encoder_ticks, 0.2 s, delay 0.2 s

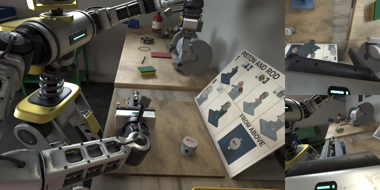R joints 63 63 -87 107 -8 58 -109, 344 -89 142, -23 97 0, 97 23 0, 15. L joints 109 30 -88 83 -75 104 -126, 479 141 254, 0 0 -100, 0 100 0, 110. Torso joints 404. Base. Camera 446 -571 471, -14 83 -53, 98 21 7
2763,2763,1063,3266,1956,2709,811,15,3294,2395,1051,2987,1199,3232,619,110,404,0,0,2048

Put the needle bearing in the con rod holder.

2762,2761,1063,3272,1955,2700,811,0,3294,2395,1051,2987,1199,3232,619,110,404,0,0,2048
